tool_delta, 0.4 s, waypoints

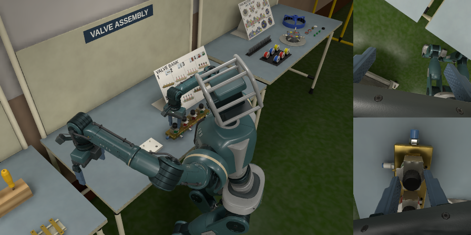R -10 1149 1252, 1 100 0, -90 1 43, 38. L -294 850 700, 0 100 0, 38 0 92, 110. Base. Camera 2039, 0 66 75, 100 0 0

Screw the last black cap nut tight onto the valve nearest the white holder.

R500500500500499388500 L500500500 B500500500
